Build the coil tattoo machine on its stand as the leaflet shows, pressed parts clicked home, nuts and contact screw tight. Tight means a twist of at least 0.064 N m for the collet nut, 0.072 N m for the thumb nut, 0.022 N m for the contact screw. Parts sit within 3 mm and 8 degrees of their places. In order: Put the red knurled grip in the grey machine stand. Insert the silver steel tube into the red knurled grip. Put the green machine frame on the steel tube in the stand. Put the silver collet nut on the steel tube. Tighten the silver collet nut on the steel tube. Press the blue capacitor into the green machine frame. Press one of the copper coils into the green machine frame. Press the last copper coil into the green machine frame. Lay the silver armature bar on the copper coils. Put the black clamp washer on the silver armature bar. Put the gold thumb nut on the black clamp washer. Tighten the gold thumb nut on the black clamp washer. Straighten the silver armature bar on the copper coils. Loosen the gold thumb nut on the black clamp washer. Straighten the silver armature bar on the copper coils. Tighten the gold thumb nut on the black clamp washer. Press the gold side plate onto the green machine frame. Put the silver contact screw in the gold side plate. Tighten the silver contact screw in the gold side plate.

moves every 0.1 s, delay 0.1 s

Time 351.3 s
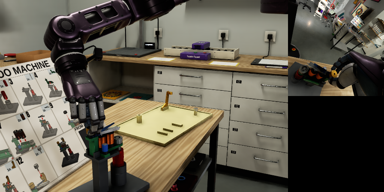C515 R475559398500600499554499416015t513525604i520552606m505553605r492534556l482533550e508497456

R501499500500502500500r500500497l501500498
R501499499500517500500t502519493i498490497m500492497l501500498e499499522
R500499499501535501500r500500498
R501499500500546501500i499490497r500500498l500500498
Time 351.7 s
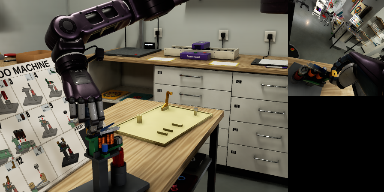C515 R475560397500600500540500409012t513527604i520551605m505552604r492534553l483533548e507497464

R501499500499547500500t503521492i499488496m499490496r500500498l500500498
R502499500499545500500r500500498
R502499499499542500500t503519493i498489496m499490496r500500498l500500498
R503500499499541500500t502517494i497491497m500491497r500500498
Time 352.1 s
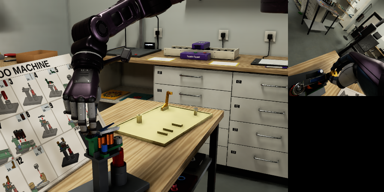C515 R475559397499600500478500402011t512528604i521551605m505552605r492534551l483533546e507494476

R502500499500543500500t502515495i497492497m500493497r500500498l500501498
R501500499500546500500t502512496i498493498m500494498r500501498
R500500499500549501500t502511497i499494498m500495498
R500500499500545501500t502510497l500501499
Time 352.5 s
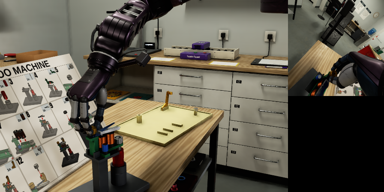C515 R475559397500600500427500432012t512527604i520551605m505552605r492534548l482534543e511502476

R500500499500528501500r499501499
hold
Ri499495498l500501500
Rt502508498i499496499m500497499r500501499
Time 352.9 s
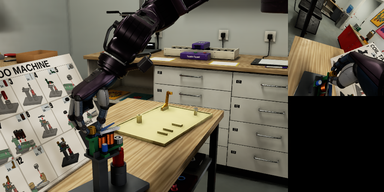C515 R474559397499600499408499460012t513527604i520551605m505552605r491535547l482535543e512505473

Rm500496498
Rt501510497i499495498
Rt501510497
hold
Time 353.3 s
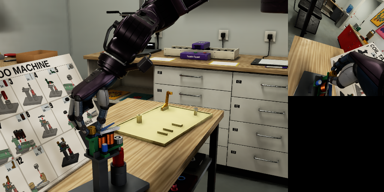C515 R474559397499600500408499460012t513527604i520551605m505552604r491536547l482535543e512505473

Rt501511496i499494498m500495498
R501500499t501514495i499493498m500494498
Rt501515495i499492498m500494497
Rm499493497
Rt501514496
R501500499500502500500t501506498i499497499m500497499
R501499499500504500500t500499500i500501500m501501500
R500498499501487500500t500497500i500503500m501503500
R500496499501462500500t500496500i500505500m500505500
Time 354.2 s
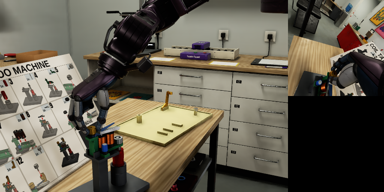C515 R474559397499600500408499461014t513526604i520552605m505553605r491536547l482535543e512505473

R500495501500450500500t500491500i500510500m500509500r500499502l500499501
R500496501499453500500m500508501r500498505l500498504e488469511
R501498500499457499500t500495500r500499504l500499503e488472501
R500498499500459500500r500498504l501499505e491482494
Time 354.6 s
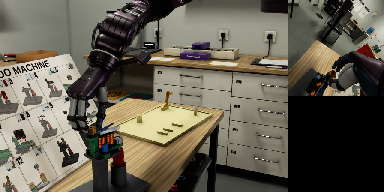C515 R475558398499600500449500414031t513517604i521561605m505561605r492534550l482534545e508494478

R499498498500460500500i499500500r500500504
R499498498499460500500
R500500498499455500500r500501503
R501504499500449500500r500500502l500500501
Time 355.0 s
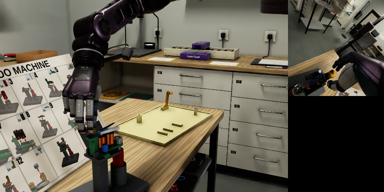C515 R474558398500600500503500400033t513517604i520562605m505562605r492534554l482533549e507495471

R502504498499455500500t500510500i500489500m500489500
R503501497499474500500t500504500i500497500m500497500
R502500498500491500500t500502500i500497500m500497500
Rt500503500i500495499m500495499
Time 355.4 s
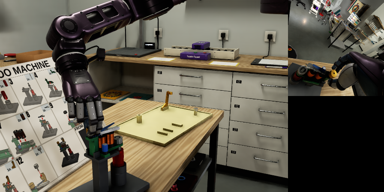C515 R475559397500600498550498413021t513522604i520556606m505556605r492534556l482533550e507497458

Ri500494500m500495500
Rm500495500
Rt500504500i500501500
Rt501506498i499497498m500497498r500500499
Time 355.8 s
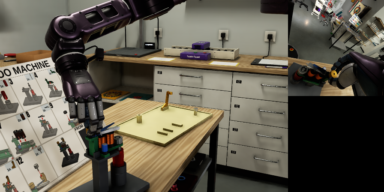C515 R475559398500600499550499414016t513524604i520552606m505552605r492534556l482533550e507497458

Rt501512496i499493497m499494497r500500497l500500498
Rt501514495i499492497m499494497
R501499499501509500500t501514495i499492497m499493497l501500498
R501499499501527501500t501514495i499491497r500500498l501500498e499498531
R501499499500541501500t501514495i499491498m500493497r500500498e499495543
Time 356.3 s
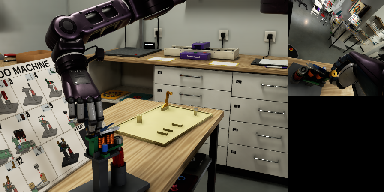C515 R474560397500600500542500409012t513527604i520552604m505551604r492534553l482533548e507497463

R502499500499544501500t502516494r500500498l500500498
R502499500499543500500t502518494i498490497m500492497r500500498l500500498
R502500499499541500500t502520493i497489496m500490496r500500498
R502500499499538500500r500500498l500500498e501497512
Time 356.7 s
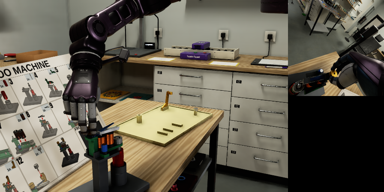C515 R475560397499600500483500401011t512527604i521551605m505551605r492533550l482533545e506492475

R503500499500540500500i498489496m500491496r500501498
R502500499500545500500t503518493l500501499
R501500499500549500500t503517494i499490497m500492496l500501499
R501500499500550500500t503512495i498493497m500493497r500501499
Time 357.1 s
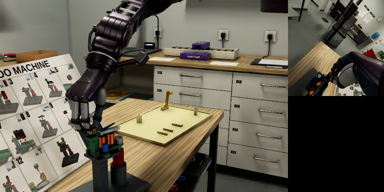C515 R475560397499600500432500427009t512529603i520550605m505550604r492534548l482534544e510499476

R501499499500542501500t501506498i499496499m500497499
R501500499500526501500t499500500i499500500m499500500r500499500l500499500e503510487
R501499500501499500500t500498500i500502500m500502500r500499501
R501496500501467500500t500496500i500504500m500505500
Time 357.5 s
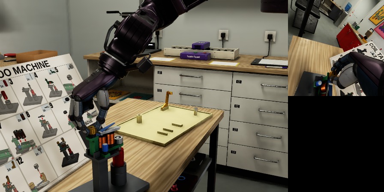C515 R474559397499600500406499465011t511528604i520551605m505551605r492534548l482534543e511504472

R501496500501450499500t501490500i501510500m500511500r500500502l500500502
R501497501500451499500t501490501i500511500m500510500r500500504l500499504e489469513
R500498500500456499500t501493501i500507500r500499505l500500505
R500499499499459500500r500500505l500499504
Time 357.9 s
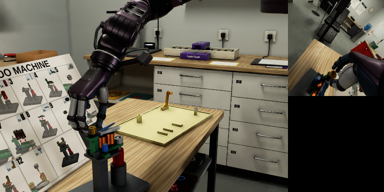C515 R475559398500600501443500418030t512518604i520561605m505561605r492534551l482533546e507493477

R499498498499461500500l500500503
R499498499499463500500
R500498499500462500500
R501502499500455500500r500500501
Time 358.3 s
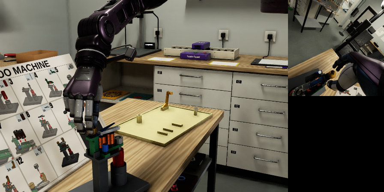C515 R475558398500600500494500400033t512517604i520562605m505562605r492534555l482533549e506493473

R501505498500449500500t501503500i500498500m500499500
R502504497499461500500t501511500i500489500m500489500
R502501497499480500500t501506499i500498500m500498500
Rt500501500i500499500
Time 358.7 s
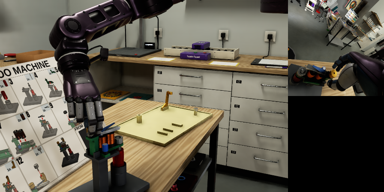C515 R475560397500600499549499413022t513522605i520557605m505557605r492534556l482533550e507496458

Rt500501500i500496500m500496500
R501500501t500498500i500495500m500496500
Ri500495500
Rt500501500i500499500
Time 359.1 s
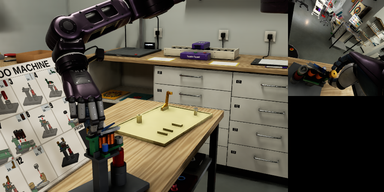C515 R475560398500600499551499414019t513523604i520554605m505554605r492534556l482533550e507496458

Rt501511498i499495499m500496499r500500499l500500499
Rt502520494i498491497m500492497r500500497l500500498
Rt502522492i498489496m500491496l501500498
Rt501513496i499492497m500496498l501501498
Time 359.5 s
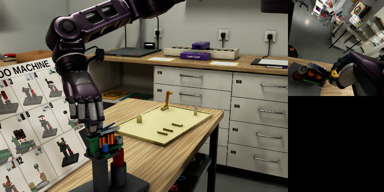C515 R475560398500600499551499414012t513527604i520552605m505552604r492534554l482533548e507496458

R501499499500501500500t501513496i499491497m500495498r500500498l501501498
R501499499501514500500r500500498
R501499500501532500500r500500498l500500498
R502499500500543500500
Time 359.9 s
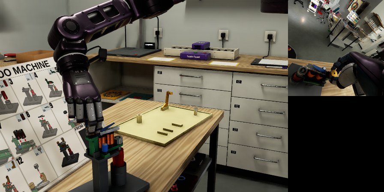C515 R475560398500600500532500405012t513527604i520552605m505552604r492534551l483534546e507496465

R502499500499545501500t502516495i498491497m500494498r500500498l500500498e498489536
R502499499499543501500t503518493i498489496m500492497r500500498e496483525
R502499499499540500500t503520492i498488496m499491496r500500498e498488516
R502500499499538499500m499490496r500501498l500501499e502500510
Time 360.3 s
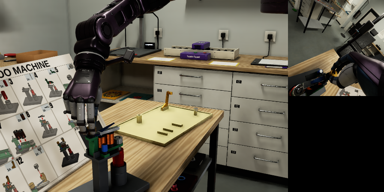C515 R475560398499600500473500404011t512528604i520552605m505552604r492534549l483534544e506492476

R502500498500541500500
R502500498500546500500
R501499498500549501500
R500499498500550501500t504518493i497489496m500492496r499501499l499501499
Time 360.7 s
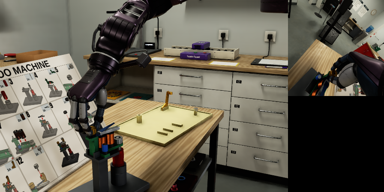C515 R475560397500600500423500437011t512528604i521551605m505551604r492535548l482535543e510499476

R500499498500535501500t504517494i498490497
R500499499500516501500t504515495m500493497
Ri498491497m500494498
Rt502513495i498492497m500495498r500501500
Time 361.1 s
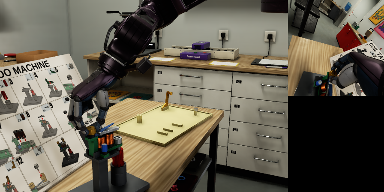C515 R474560397499600500407499464011t513527604i521551605m505551604r491536547l481536542e511504472

R501500499t501508497i498495498m500498499
R501500499500502500500t501505499i499497499m500499500
R501500499500504500500t500501500i500499500r500499500e498498497
R502499500501496500500t500499500i501501500m500501500r500499500
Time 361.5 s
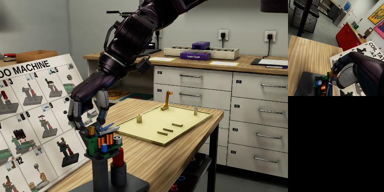C515 R474560397499600500406499466013t513526604i520552605m505552605r491536547l481536542e511504471

R502496499501472499500t500497500i501503500m500503500
R502495499500453499500t500493500i500508500m500508500r500500501l500500501
R501496500500450500500t500490500i499510500m500511500l500499502
R501498500499455500500t500493500i499507500m500508500r500499505l500499503
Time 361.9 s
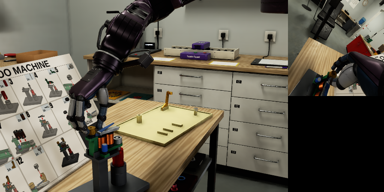C515 R475559397499600501435500424027t513520604i520559606m505559605r491535548l481535543e508496477

R501499499499459499500m500503500r500499504l501498505
R499499499500461500500l501499503
R499498499500462500500r500498503
R500499498499461500500r500499503l500500501
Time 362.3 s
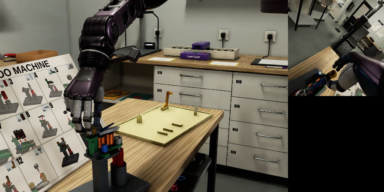C515 R475558397499600501484501401033t513516604i520562605m505562605r491534552l482534547e506491475

R501502499499454500500
R502504499499448500500t500504500i500495500m500496500r500501502l500499503
R503503498499462500500t500505500
R503501497500483500500t500509499i500495499m500497499r500501500l501500501
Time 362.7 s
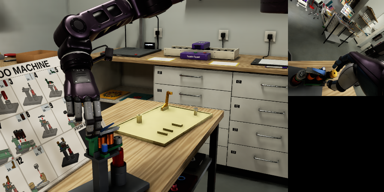C515 R475560398500600499544499410028t513519604i520559606m505559605r492534555l482533550e507496461

Rt500507500i500494500m500496500r500500501l501500500
Rt500503500
Rt500497501
Ri500497500m501496501
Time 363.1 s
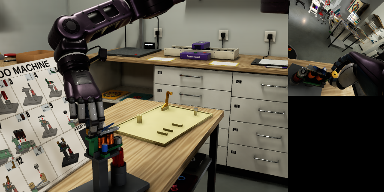C515 R475560398500600499546499411018t513524604i520553606m505555605r492534556l482533550e507496460

Rm501496500
Rt501509498i500495499m500497499r500500499
Rt501519495i499492497m499494497r500500497l500500498
Rt502525491i498489496m499491496
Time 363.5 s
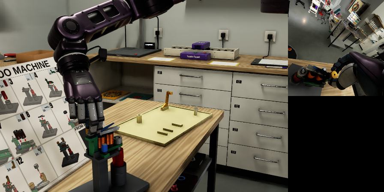C515 R475560397500600499546499411013t513525604i520550605m505552605r492534555l482533549e507496460

Rt501518494i498491497m500493497
R501499499500502500500t502518493i498490496m500491496r500500498l501500498
R501499499500517500500i498489496r500500498
R501500499501535501500t502519493r500500498l500500498
